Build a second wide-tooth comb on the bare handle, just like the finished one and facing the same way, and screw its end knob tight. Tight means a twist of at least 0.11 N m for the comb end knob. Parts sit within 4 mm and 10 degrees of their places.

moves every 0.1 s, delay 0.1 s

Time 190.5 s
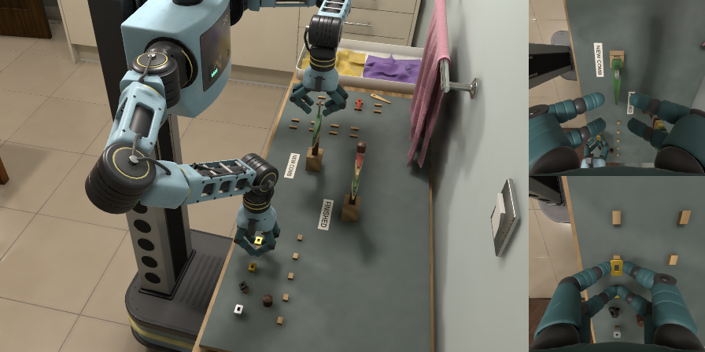C541 R503729452500600500597500477010t519487630i519513631m481506627r481495628e446641412 L541686524500600500597500476027t519522609i519479609m481479608r481521609e553637599

R505493503 L499490502
R511486506 L500481505500499500500
R519479510 L503479519500495500500
R523475514 L507484535500491500500
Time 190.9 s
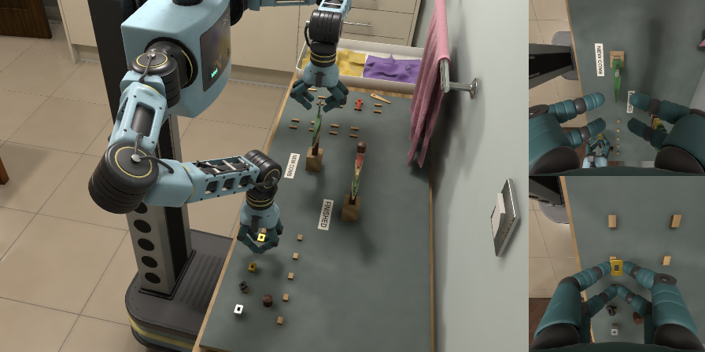C541 R505726453500600500597500477010t519487630i519513631m481506627r481495628e447641412 L541682525500600500597500477027t519522609i519479609m481479608r481521609e553636600

R527474522 L512491549500488500500
R528475529 L514495555500486500500
R528477534 L514500557501485500500
R527479536 L512503557501484500500
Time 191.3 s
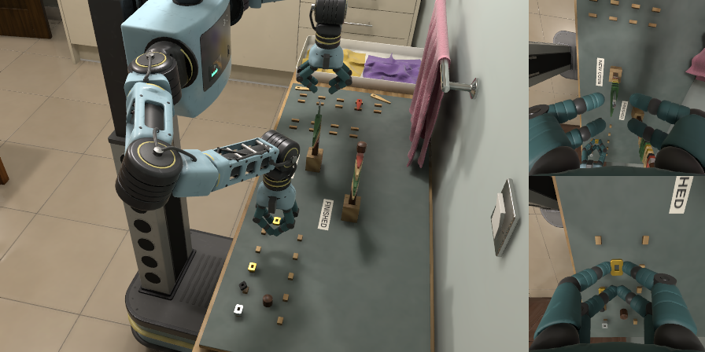C541 R515718460500600500597500477010t519487630i519513631m481506627r481495628e458639412 L545679540500600499600500491027t519522609i519479609m481479608r481521609e550635614

R525480537 L509509555501483500500
R523479537 L506515553501480501500e469504549
R521476536 L504520551501479501500
R519472534 L504522549501478500500
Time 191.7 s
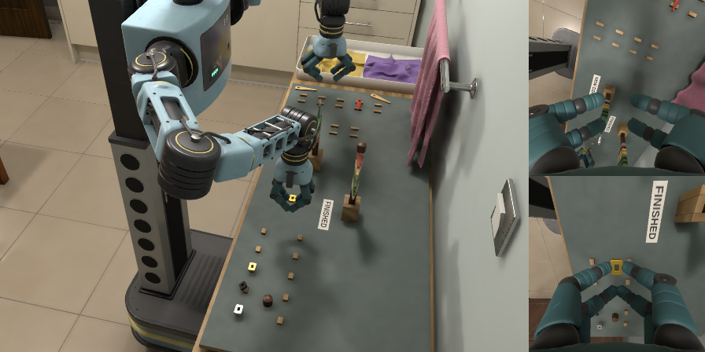C541 R524711472500600499597500477010t519487630i519513631m481506627r481495628e474636416 L549682559500600499599500512027t519522609i519479609m481479608r481521609e542636632

R515469533 L504523549501478500500
R511467532 L505523549500477500500
R509465532 L505524548500477500500
R509465531e524482518 L504524546501478500500
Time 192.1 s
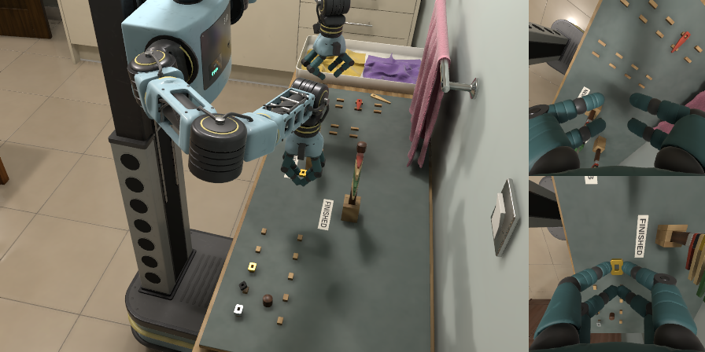C541 R530700483500600499597500477010t519487630i519513631m481506627r481495628e485632421 L552690575500600499593500538027t519522609i519479609m481479608r481521609e529638646

R508464531 L501524546501478500500
R508464530 L499524545501478500500
R507464530 L497524545501478499500
R506465531 L496524544501478499500
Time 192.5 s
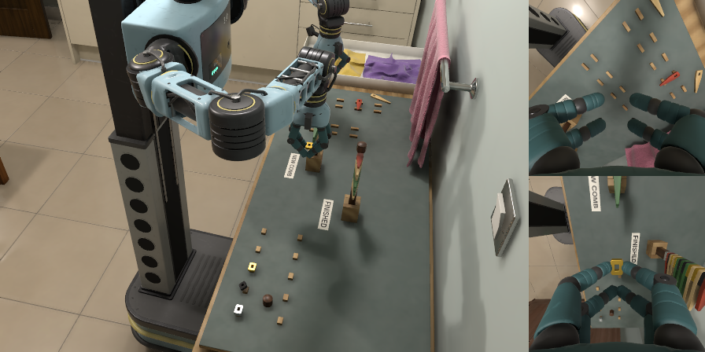C541 R533688494500600499597500477010t519487630i519513631m481506627r481495628e493626428 L553699591499600499579501561027t519522609i519479609m481479608r481521609e515638656

R507469534 L495524544501478500500
R508475537 L494524545500478500500
R508484540 L494524545500478500500
R508491543e523491537 L494525545501478500500e470496505
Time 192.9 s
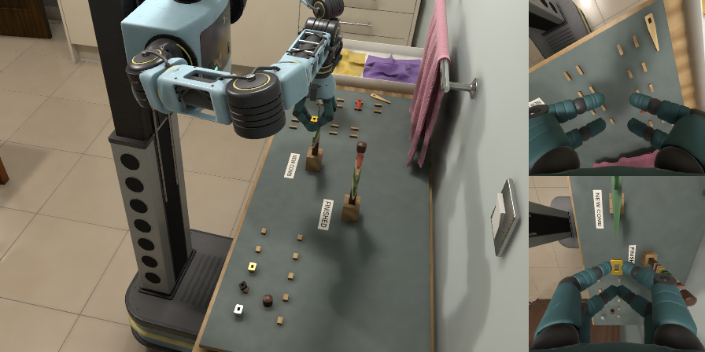C541 R537678506500600499597500477010t519487630i519513631m481506627r481495628e501621436 L552708606500600499561501579027t519522609i519479609m481479608r481521609e502635660

R508497548 L493525544501478500500
R509501550 L492526543501478500500
R507503543501499499500t500511496i500480490 L492528542501479499500
R506505533 L493532539501482499500
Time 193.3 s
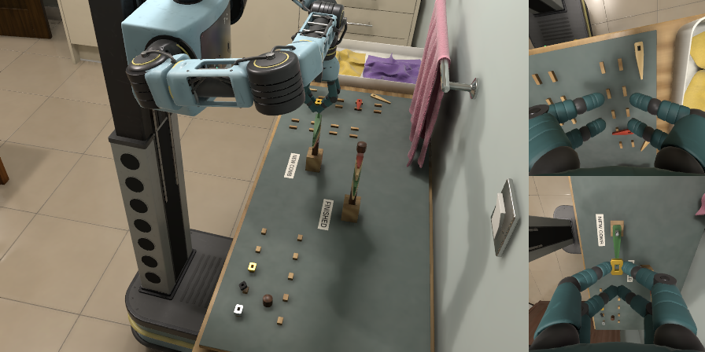C541 R540677522500600499597500477010t519487630i519513631m481506627r481495628e510619450 L550717622499600500538501593027t519522609i519479609m481479608r481521609e493634662

R503506521 L493534531500488499500
R501506513 L494533523
R500504507 L495527515
L497520509501499500500
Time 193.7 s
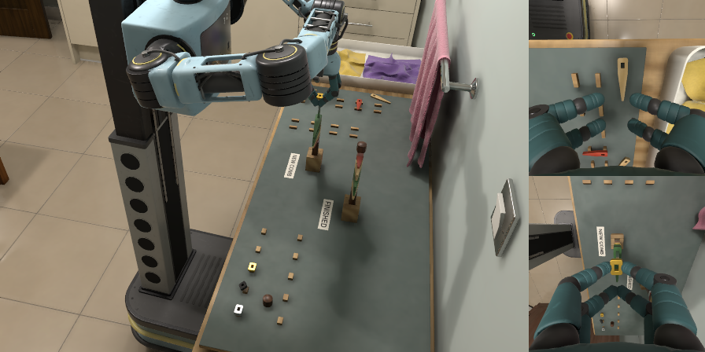C541 R542679530500600499598500478010t519486630i519513630m481506627r481495628e514620458 L549729632500600499525501597027t519522609i519479609m481479608r481521609e491633662

L498511505
hold
hold
hold
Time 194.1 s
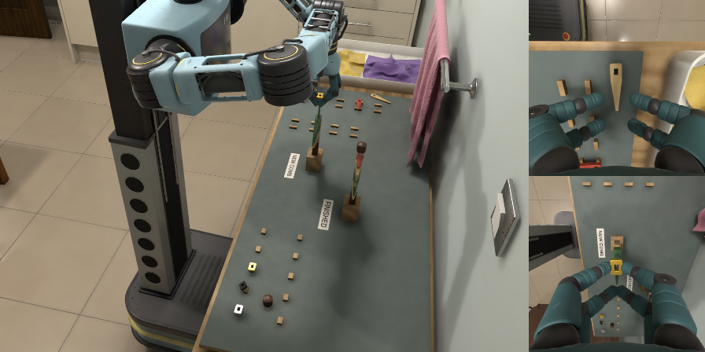C541 R542679531500600500598500478010t519486630i519513630m481506627r481495628e514621459 L549733635500600500524500597027t519522609i519479609m481479608r481521609e493633662

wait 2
R499500498 L499499498
R498500497 L499498497
hold
R498499498
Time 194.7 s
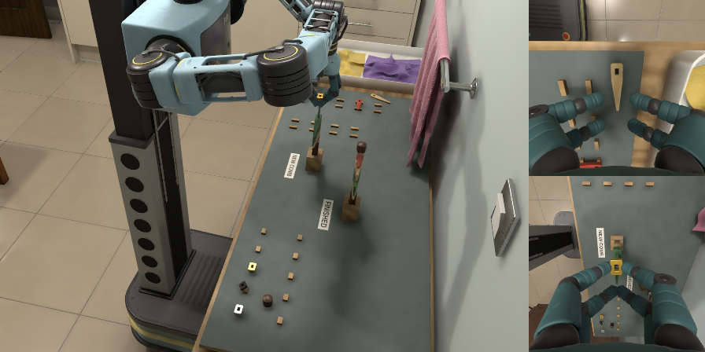C541 R542679530501600500598499478010t519486630i519513630m481506627r481495628e514621459 L549733634500600500524500597027t519522609i519479609m481479608r481521609e493633662

hold
hold
R499500499500501500500
R500501498500502500500
R500503497
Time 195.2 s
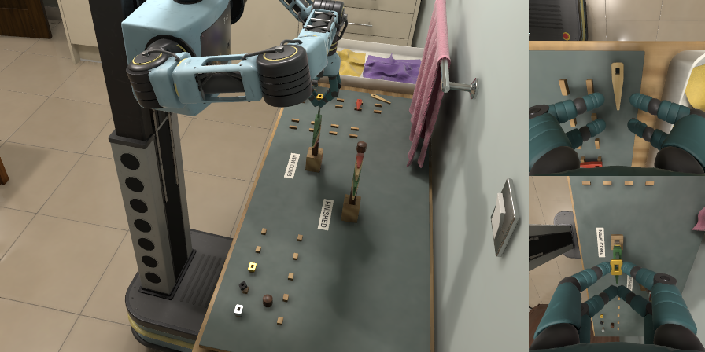C541 R542679530500600500597500477010t519486630i519513630m481506627r481495628e514621459 L549733634500600500524500597027t519522609i519479609m481479608r481521609e493633662

R500504498
R499505499
R499505499
R499506499
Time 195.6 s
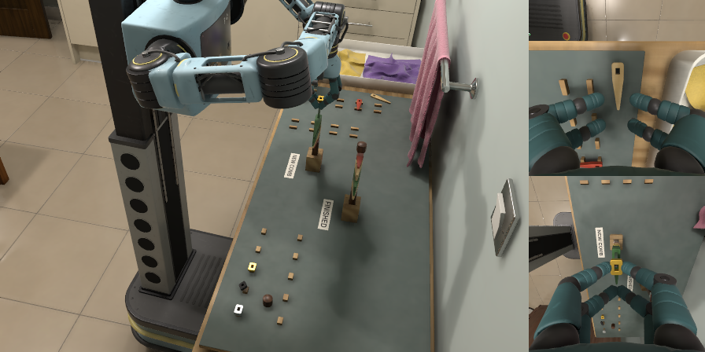C541 R542681530500600500597500476010t519486630i519513630m481506627r481495628e514621458 L549733634500600500524500597027t519522609i519479609m481479608r481521609e493633662

R499506499
R499507499
R498507499
hold
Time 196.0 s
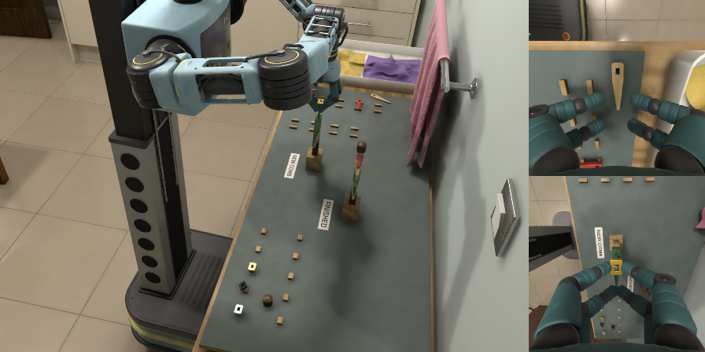C541 R542683529500600500597500476010t519486630i519513630m481506627r481495628e514622458 L549733634500600500524500597027t519522609i519479609m481479608r481521609e493633662

hold
R499500500
hold
hold
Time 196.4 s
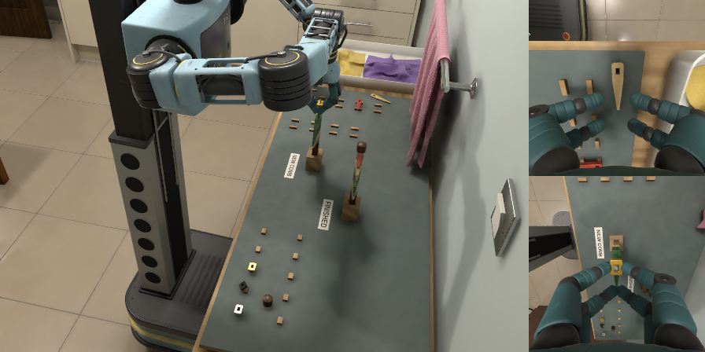C541 R542684529500600500597500476010t519486630i519513630m481506627r481495628e514623458 L549733634500600500524500597027t519522609i519479609m481479608r481521609e493633662

hold
R499504499 L499502499t500499500i500502500m500501500r500499500
R499509499 L498506499t500497499i500505498m500505498r500495498
R498514499e501503502 L498509500500499500500t500499499i500502499m500502499r500498499
R498516500 L498510500t500496498i500505497m500505497r500494497
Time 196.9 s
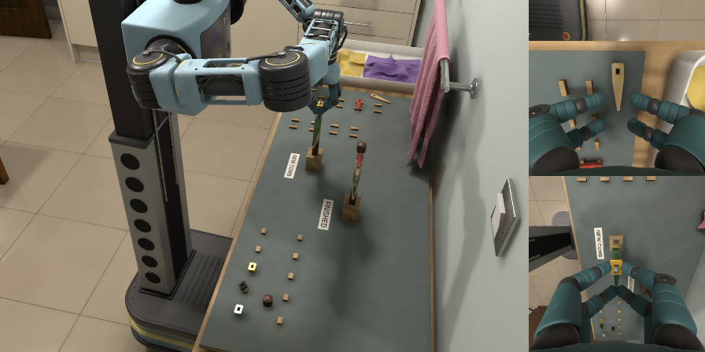C541 R542685530500600500597500476010t519486630i519513630m481506627r481495628e515624458 L548733634500600500524500597024t519520609i519480608m481480608r481520608e493633662

R498516500 L499510500500498499500t500500501i500498501m500499501r500501501
R498515499 L499511500m500498502r500502502
R498513498 L499509500i500497502
R498509499 L499507500500499500500
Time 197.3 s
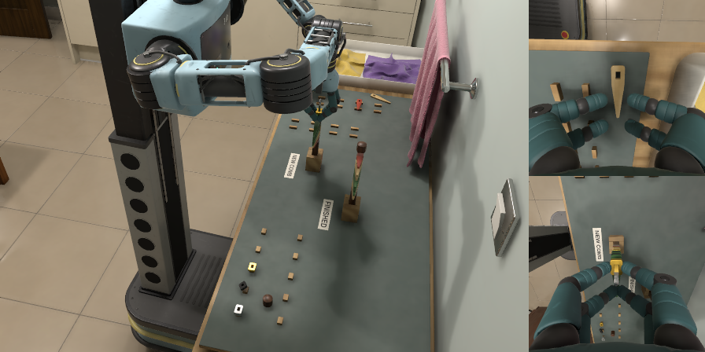C541 R542691530500600500597500476010t519486630i519513630m481506627r481495628e515625459 L548737634500600500523500597022t519519609i519481608m481482608r481518608e495635662

R499505499 L499505500t500501500
Rt500509497i500486494m500492497r500508497 L499504499
Rt500503499i500495498m500497499r500503499
Rt500499500i500501500m500501500r500499500
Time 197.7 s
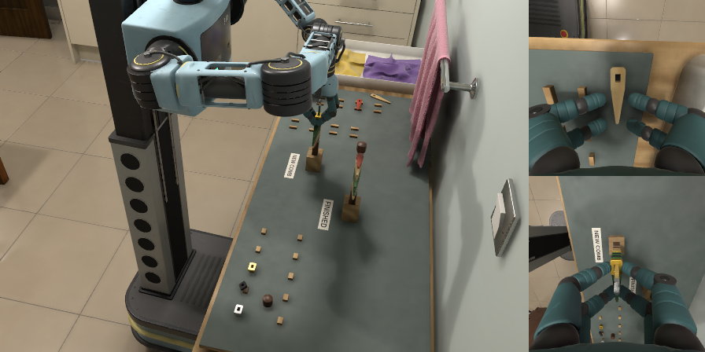C541 R542693530500600500597500476010t519486631i519513630m481506628r481494628e515626459 L548740634500600500522500598024t519520609i519480609m481480609r481520609e496635662

Rt500497500i500503500m500503500r500497500
Rt500495500i500505500m500505500r500495500
Rt500493500i500507500m500510501r500490501
Rt500495500m500510502r500489502
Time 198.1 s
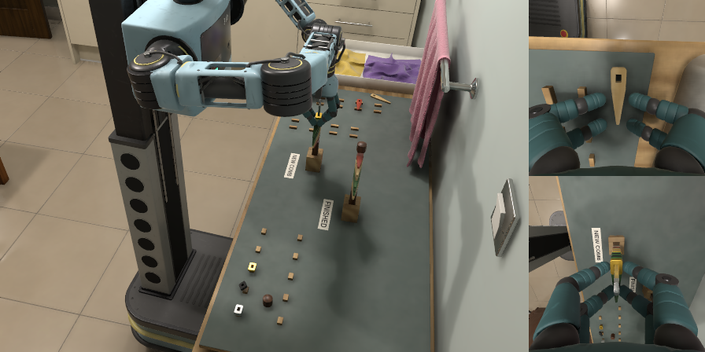C541 R542694530500600500597500476017t519483631i519516631m481509628r481492628e515626459 L548740634500600500522500598024t519520609i519480609m481480609r481520609e497635661

Rm500509502r500491502
Rm500506502r500494502
Rr500496501
hold
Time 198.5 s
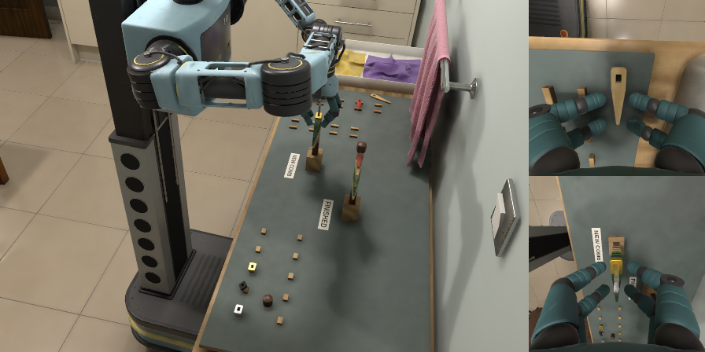C541 R542693530500600500597500476027t519478631i519522631m481519630r481481630e515626459 L548740634500600500522500598024t519520609i519480609m481480609r481520609e497635662

hold
Rm500501500 Lt500495500i500505500m500505500r500495500
hold
Lt500495500i500505500m500505500r500495500
Lt500495500i500505500m500505500r500495500
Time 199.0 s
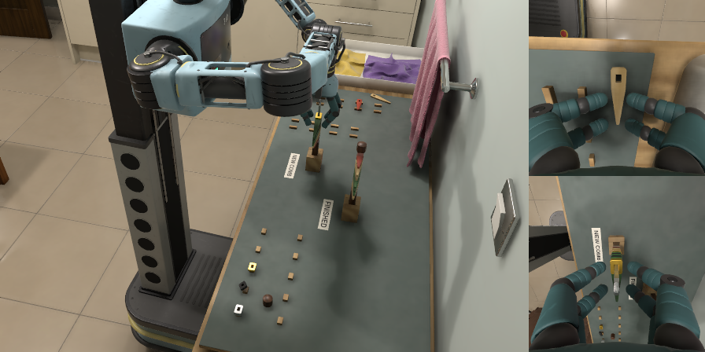C541 R542693530500600500597500476027t519478631i519522631m481521631r481479631e515626459 L548740634500600500522500598018t519517609i519483609m481483609r481517609e497635662

Lt500495500i500505500m500505500r500495500
Lt500495500i500505500m500505500r500495500
Lt500499500i500502500m500505500r500495500
Lt500501500i500499500m500505500r500495500
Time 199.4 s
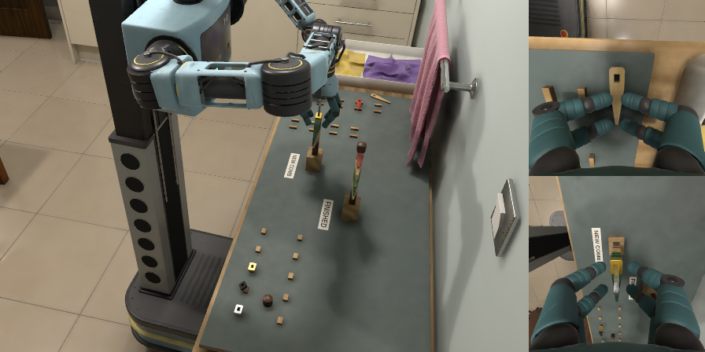C541 R542693530500600500597500476027t519478631i519522631m481521631r481479631e515626459 L548740634500600500522500598008t519512609i519488609m481488609r481511609e497635662

Lm500505500r500495500
L499500500t500499500i500501500m500503500r500497500
Lt500497498i500504498m500501498r500499498
Li500505497m500503497r500497497
hold
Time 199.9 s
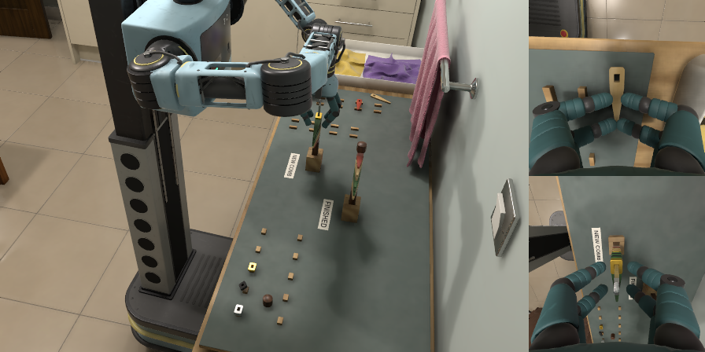C541 R542693530500600500597500476027t519478631i519522631m481521631r481479631e515626459 L548740634500600500522500598006t519511608i519489609m481493609r481507609e497635662

hold
R498498494 L499499500i500503499m500502499
R496496488 L499497500
R495495482 L499494500
R494494478 L499492499r500498499
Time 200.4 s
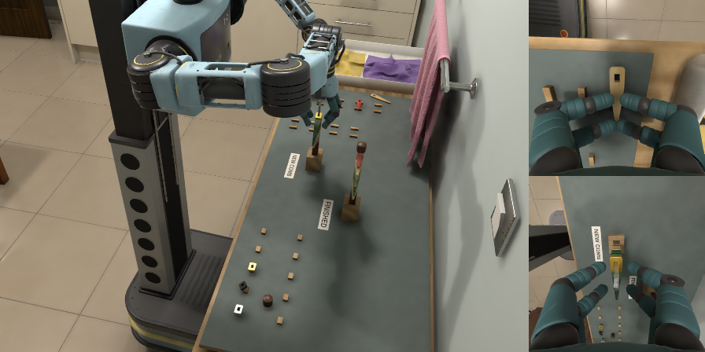C541 R542693528500600500597500476027t519478631i519522631m481521631r481479631e515626457 L548740634500600500522500598005t519511608i519489608m481493608r481507608e496635662

R494493477 L499490499
R494493477 L499489499
R495494482 L499489500
R497496487 L499491500
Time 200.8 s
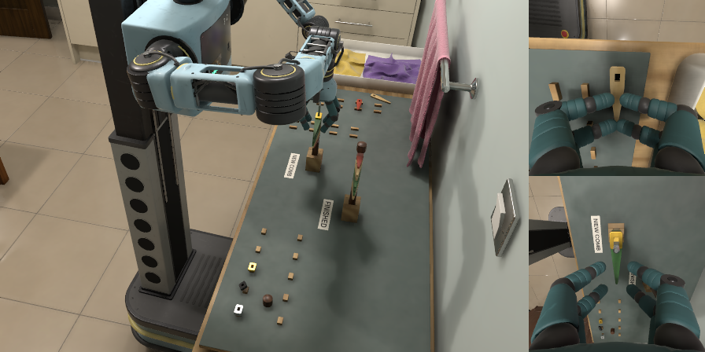C541 R540691521501600500597499476027t519478631i519522631m481521631r481479631e511625450 L548737634500600500522500598005t519511608i519490608m481493608r481507608e495634662

R498497492 L499494500
hold
hold
hold
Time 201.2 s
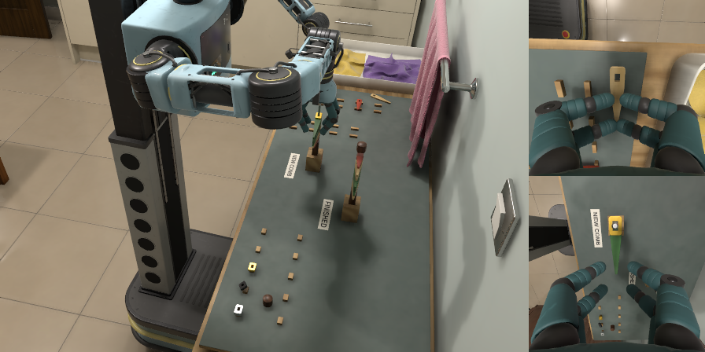C541 R539690517500600500597500476027t519478631i519522631m481521631r481479631e510625447 L548735634500600500522500598005t519511608i519490608m481493608r481507608e493634662

R496503492 L501492496
R493506484e493499488 L503485492
R489510474 L504478488
R487512467 L505475485500501500500
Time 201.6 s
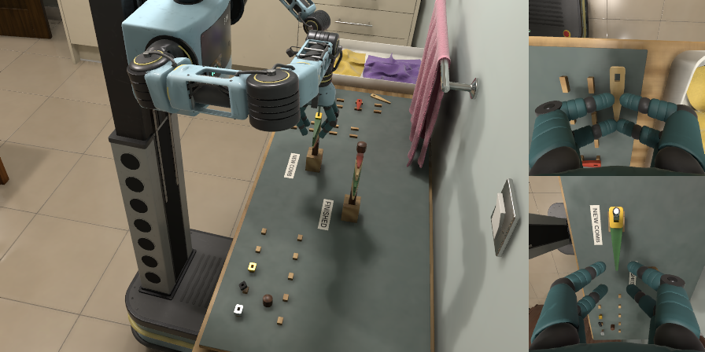C541 R538691514501600500597499476027t519478631i519522631m481521631r481479631e509625445 L549732633500600500522500598005t519511608i519490608m481493608r481506608e493633662

R486514464 L505474482500506500500
R487515463 L504475480500511500500e501503500
R487515462 L503477478500515500500i500503498
R487515461 L503479477500517500500
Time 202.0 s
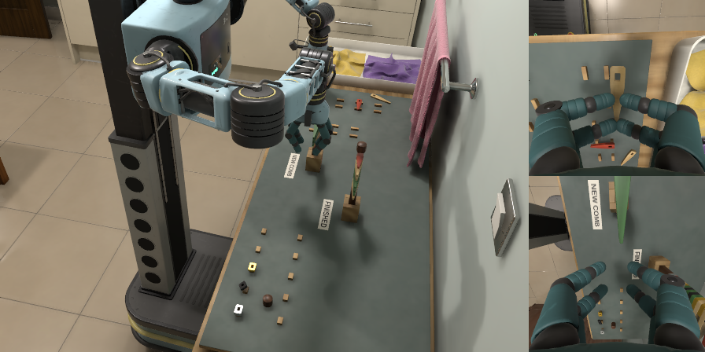C541 R534696503501600500597499476027t519478631i519522631m481521631r481479631e502627436 L551723627500600500529500596004t519511608i519490608m481493608r481506608e492633662

R486515461 L503481476500518500500t500498499i500504497r500498498
R487515462499499500500 L502483476500518500500
R487515462e471505477 L502485476500518500500
R486514461 L502486477500518500500i500503498
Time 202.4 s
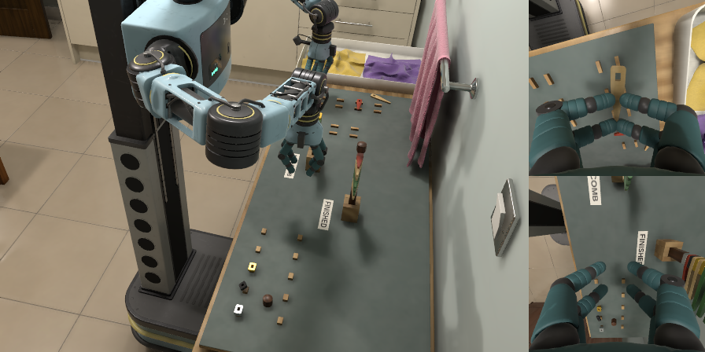C541 R529701489501600500597499477027t519478631i519522631m481521631r481479631e492630426 L552717619500600500549500587004t519510608i519491608m481493608r481506608e494634662

R486513460 L502486478500518500500m500502498
R485513460 L502485478500518500500
R485514461 L502486478500518500500
R484514463 L501486478500518500500
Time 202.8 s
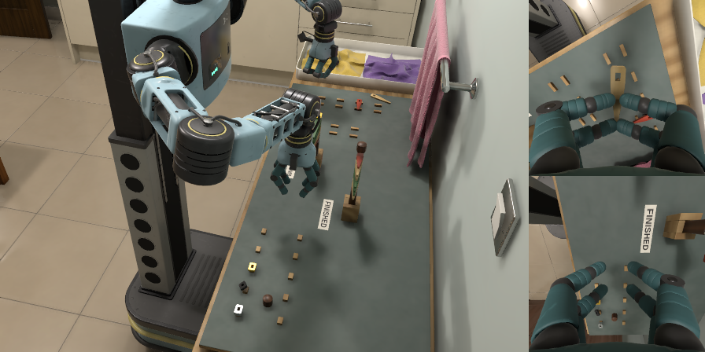C541 R524706476501600500597499477027t519478631i519522631m481521631r481479631e480632419 L553712611500600500566500575004t519510608i519491608m481494608r481506608e498635661

R483513463 L502487478499518500500
R482511464 L502487478500518500500
R480511464 L503487479500518500500
R479511465 L502487478500518500500
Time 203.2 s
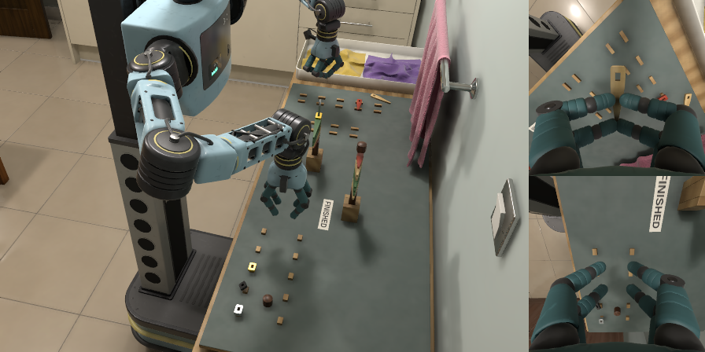C541 R519711464501600500597499477027t519478631i519522631m481521631r481479631e466635414 L554708604500600500581500559004t519510608i519491608m481494608r481506608e503636660

R478511465 L502486477500518500500
R478511464 L502485475500518500500
R478513462 L502484474500518500500
R477515461 L501483473499518500500
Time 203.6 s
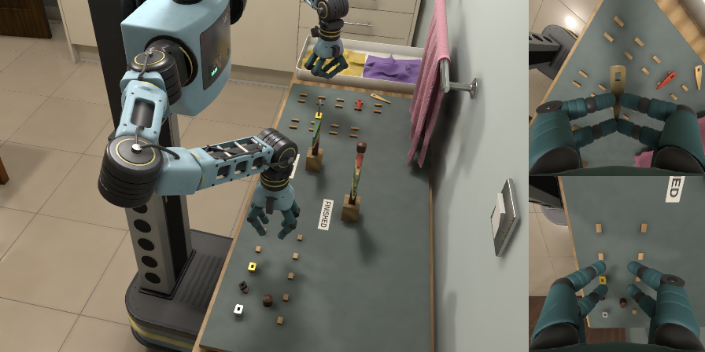C541 R511715452501600500597499477027t519478631i519522631m481521631r481479631e451638412 L554703596500600500592500540004t519510608i519491608m481494608r481506608e510637658

R477516465 L499483473499517500500
R478517470 L497483472500516500500
R481518479 L495481469500515500500e527499486
R484518487 L495479466500515500500
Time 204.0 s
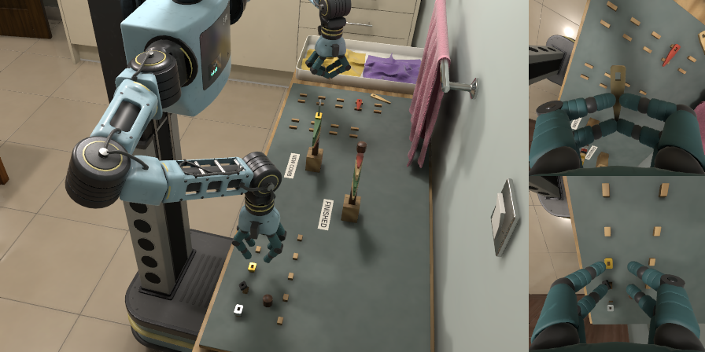C541 R503720440501600500597499477027t519478631i519522631m481521631r481479631e437640414 L554697586500600500598500521003t519510608i519491608m481494607r481506608e517639654

R488516493 L494477463500515500500t500498500i500502499m500502499
R491512495 L493476462500515500500
R494507497 L493475462499515500500
R497503499 L492476462499515500500i500503499m500503499r500497499e532493473
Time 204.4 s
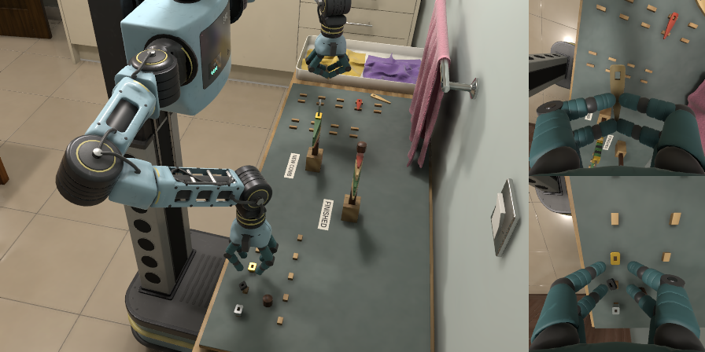C541 R500726437501600500597499477027t519478631i519522631m481521631r481479631e433639414 L552689574500600501600500503003t519510609i519491608m481494608r481506607e528638647

L492477463499515500500t500498499
L492478463500515500500
L493480463500514501500
L492484462499512501500
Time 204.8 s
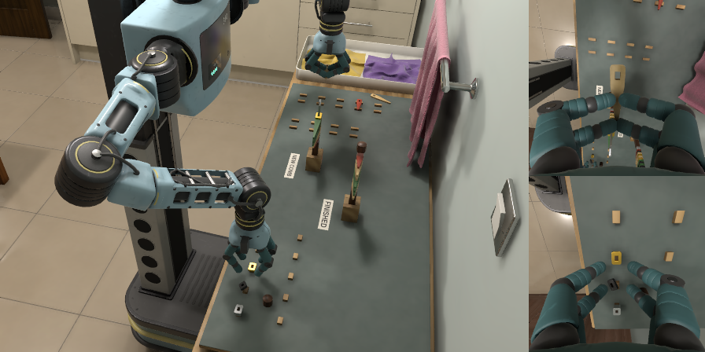C541 R499726437501600499597499477027t519478631i519522631m481521631r481479631e433640415 L549681561501600500599500485003t519510609i519491608m481494608r481506608e538636637

L491489461i500503498
L490495458499504500500
L490499456
L490500455
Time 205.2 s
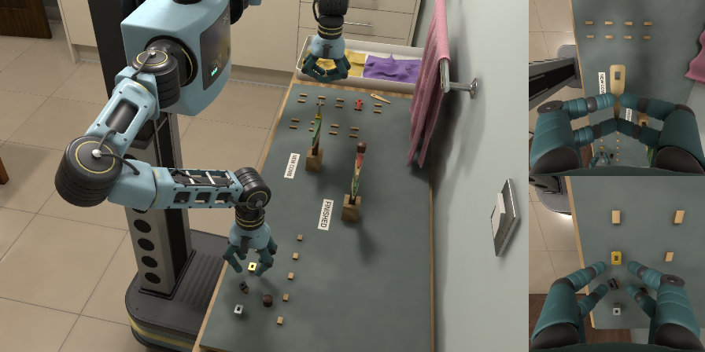C541 R499726437501600499597499477027t519478631i519522631m481521631r481479631e433640415 L546678547500600500597500476003t519510609i519491609m481494608r481506608e546634624

L490501454
L490502454
L491505462
L493508473
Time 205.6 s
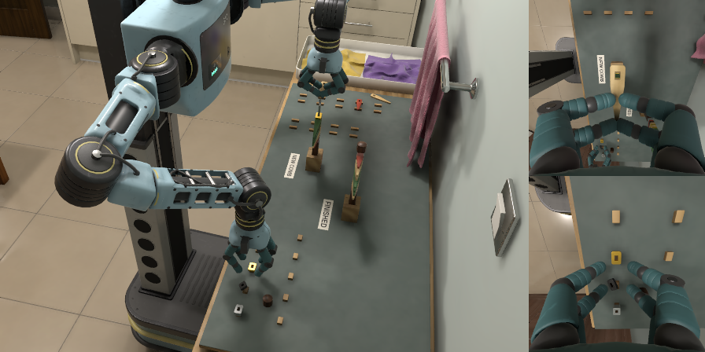C541 R499726437501600499597499477027t519478631i519522631m481521631r481479631e433640415 L543678531500600501597501476003t519510609i519491609m481494608r481506608e552634607

L495510483
L498509490
L499506496
L499503499
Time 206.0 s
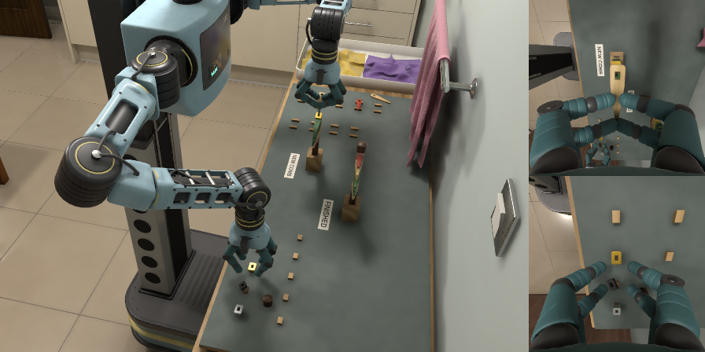C541 R499726437501600499597499477027t519478631i519522631m481521631r481479631e433640415 L541681524500600500597500476003t519510609i519491609m481494608r481506608e553635599

hold
hold
L499500501
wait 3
R500499502 L499500503
R500499503
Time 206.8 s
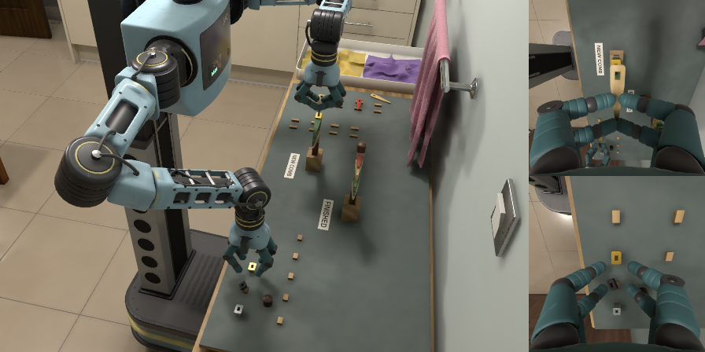C541 R499726437501600499597499477027t519478631i519522631m481521631r481479631e433640415 L541682524500600500597500476003t519510609i519491609m481494608r481506608e553635599

hold
hold
hold
hold
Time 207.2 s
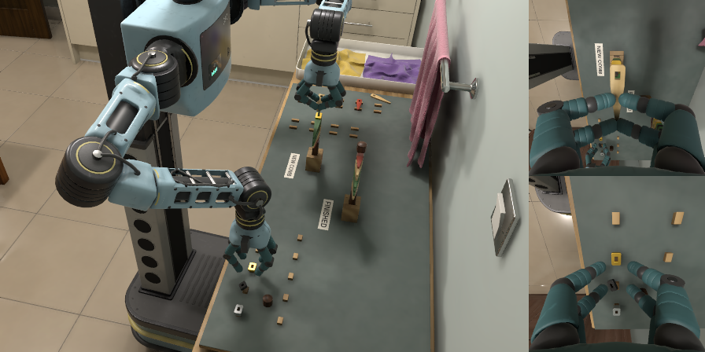C541 R499726437501600499597499477027t519478631i519522631m481521631r481479631e433640414 L541682524500600500597500476003t519510609i519491609m481494608r481506608e553635599

L498500501
L497501501
hold
L498502502
L499503502
L499504502
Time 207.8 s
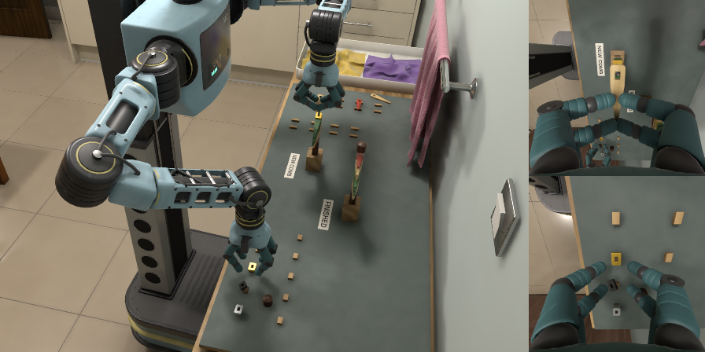C541 R499726437501600499597499477027t519478631i519522631m481521631r481479631e433640414 L540683524500600500597500476003t519510609i519491609m481494608r481506608e553636599

L499505501
L499506501
L499506501
L499507501
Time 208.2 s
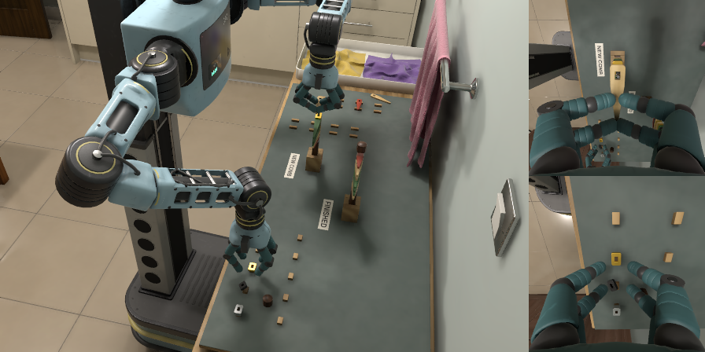C541 R499726437501600499597499477027t519478631i519522631m481521631r481479631e433640414 L540685524500600500597500476003t519510609i519491609m481494608r481506608e553637599

L499508501
L499508501
L499507502
L499505502
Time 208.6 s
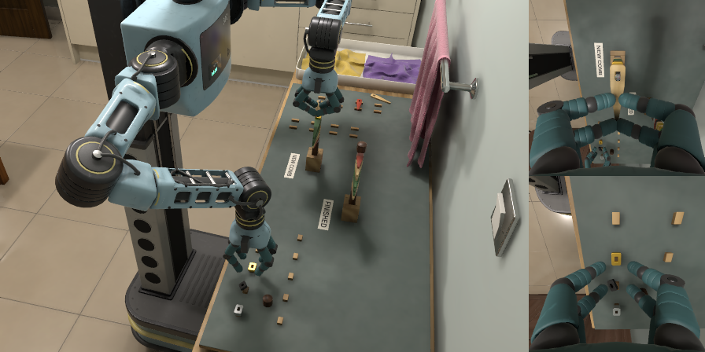C541 R499726437501600499597499477027t519478631i519522631m481521631r481479631e433640414 L540687524500600500597500476003t519510609i519491609m481494608r481506608e553638599

hold
hold
hold
hold
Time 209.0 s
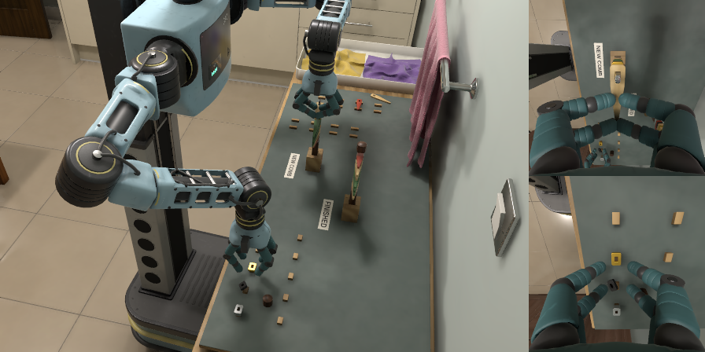C541 R499726437501600499597499477027t519478631i519522631m481521631r481479631e433640414 L540689524500600500597500476003t519510609i519491609m481494608r481506608e553638600

hold
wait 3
R499503501t500502500i500498500m500499500r500501500 L499503501
R499507500t500503499i500496499m500496499r500504499 L499508500t500496497i500505497m500505496r500495496
R499512500t500499500i500500501m500500501r500501500 L500512500t500494496i500508495m500508494r500492494
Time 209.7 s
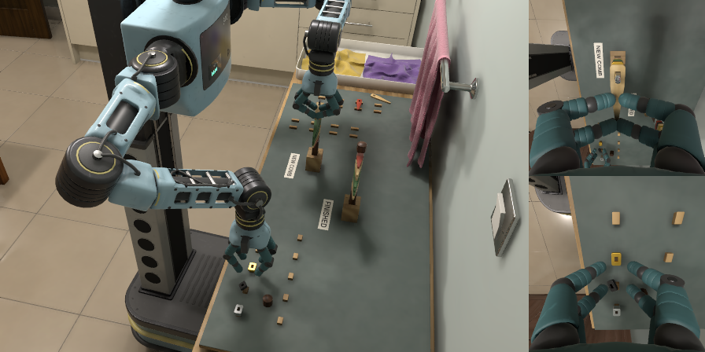C541 R499727437501600499597499477026t519479631i519521631m481521631r481479631e433640414 L540689524500600500597500476003t519510609i519491609m481494608r481506608e553638600

R499514500500500501500t500504499i500493498m500493498r500507498 L500513500
R498515500t500499500i500501500m500501500r500499500 L500511500i500508494
R499514500t500504499i500493498m500493498r500506498 L500508500
R499512500t500499501i500503501m500503501r500497501 L500505501
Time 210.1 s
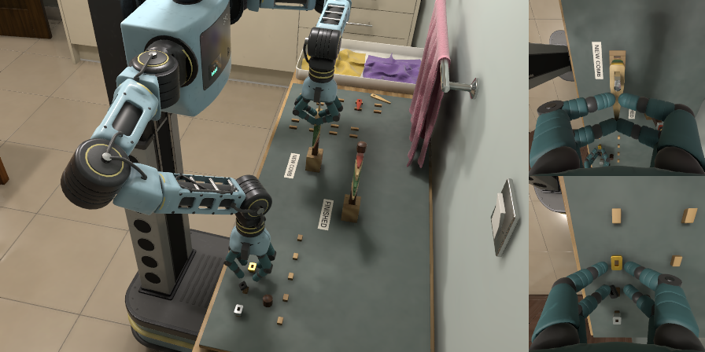C541 R499732437500600500597500477021t519481630i519518630m481518630r481483630e436640414 L540693524500600500597500476002t519509609i519491609m481494608r481506608e553640599

R499509501 Lt500496497i500506495m500506495r500494496
Lt500499499i500502499m500502499r500498499
Lt500501500i500499500m500499500r500501500
Lt500503500i500496500m500497500r500503500
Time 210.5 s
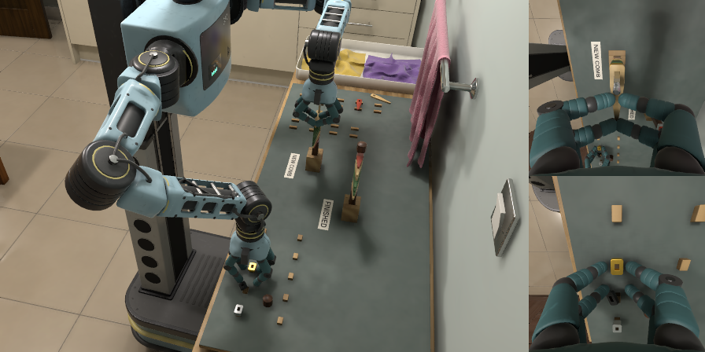C541 R499735437499600500597500477023t519480631i519519631m481519631r481481631e438641413 L541694524500600500597500476003t519509609i519491609m481494608r481506608e553641599

L499499501t500506500i500494500m500494500r500506500
Lt500511500i500489500m500486500r500514500
hold
hold
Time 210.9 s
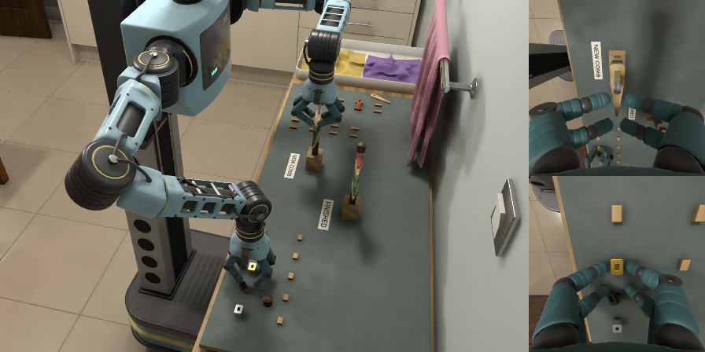C541 R499735437500600500597500477023t519480631i519520631m481520631r481480631e438641413 L541694524500600500597500476018t519517609i519483609m481485609r481514609e553641599

Rt500499500 Li500497500m500496500r500505500
hold
Rt500505500i500496500m500496500r500504500
Rt500505500
Ri500496500m500495500r500504500
